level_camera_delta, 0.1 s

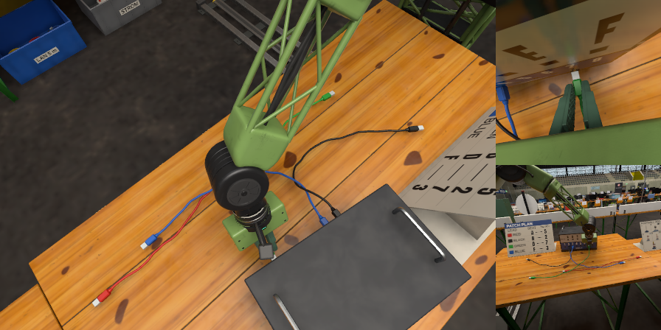R 16 672 108, 23 91 -35, -84 0 -54, 13. Base. Camera 726, -4 91 42, 100 4 0

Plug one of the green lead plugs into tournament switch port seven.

R502500497500500500493 B500500500
